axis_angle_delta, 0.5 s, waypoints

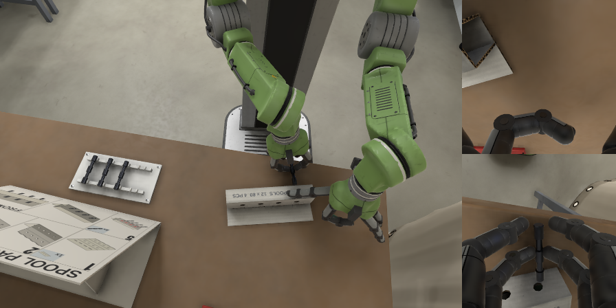R 405 5 29, -3 25 -97, -13 96 25, 20, tips 19 -18 147, 18 18 147, -18 11 145, -18 -11 145. L 553 98 36, 16 -9 -98, 24 97 -5, 126, tips 18 99 131, 18 -111 120, -18 22 97, -18 103 128. Base. Camera 730 -121 692, -45 -4 -89, -7 100 -1

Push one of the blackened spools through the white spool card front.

right position: 1.6 -0.2 0.4; rotation: 0.47 0.88 0.03 0.6; gripper: 2.0; thumb: 0.0 0.0 0.0; index: 0.0 0.0 0.0; middle: 0.0 -1.6 -0.8; ring: 0.0 1.7 -0.8
left position: -0.2 0.2 -0.8; rotation: 0.95 -0.25 -0.16 2.6; thumb: 0.0 0.0 0.0; index: 0.0 1.5 1.5; middle: 0.0 0.0 0.0
base: 0.0 0.0 0.0
